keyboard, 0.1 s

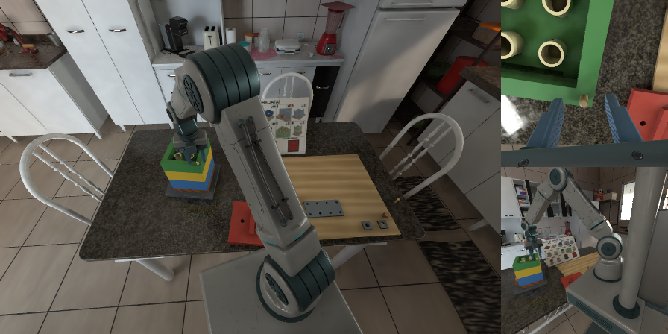R -210 589 524, 0 100 0, 99 0 17, 44. Base. Camera 838, 0 77 64, 100 0 0

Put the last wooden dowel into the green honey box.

> d9 r7 s1
